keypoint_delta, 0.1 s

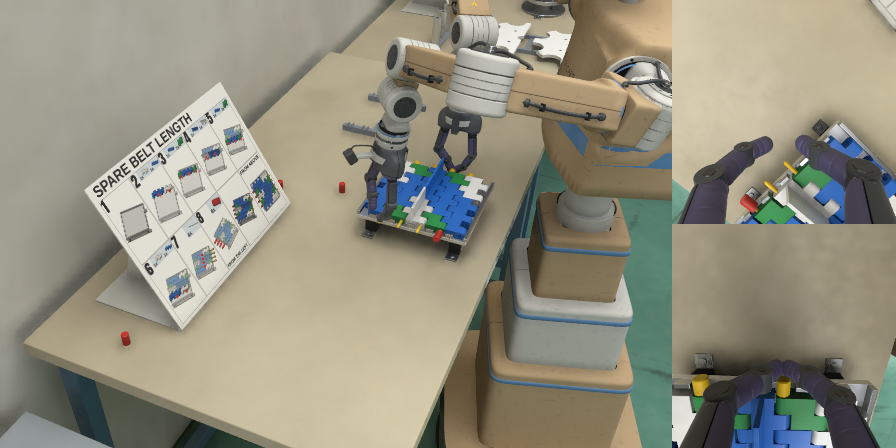R 259 908 1376, -1 100 -2, 91 0 -41, 0, tips 0 -7 146, 0 4 147. L 79 855 1150, -13 99 -3, -37 -2 93, 21, tips 0 19 146, 0 -18 147. Base. Camera 1830, 0 61 79, 100 0 0

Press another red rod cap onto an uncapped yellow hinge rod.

R500500500t500506497i500490495 L500498515484496504477496493t500500500i500500500 B500500500
